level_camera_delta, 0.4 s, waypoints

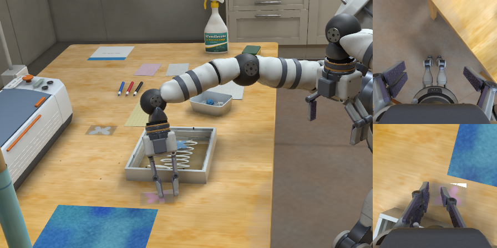R -106 748 1007, 9 89 -45, -99 6 -9, 27. L 289 555 930, -1 100 0, -57 0 82, 120. Camera 773, -4 48 87, 100 8 0

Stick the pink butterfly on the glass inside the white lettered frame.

R494502500500500501499 L499500500500500500500
